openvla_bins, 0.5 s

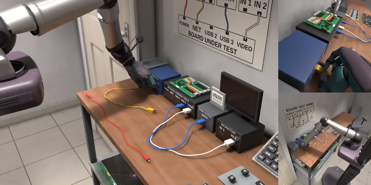R 48 -24 1341, 37 71 60, 54 36 -76, 4, tips 18 33 107, 18 58 107, 7 46 62, -10 44 55, -22 42 50. Base. Camera 637, -5 -88 -47

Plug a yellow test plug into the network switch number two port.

128 124 126 129 129 128 15 128 117 133 126 140 135 128 128 128 128 128 129 128 127 128 128 128 128
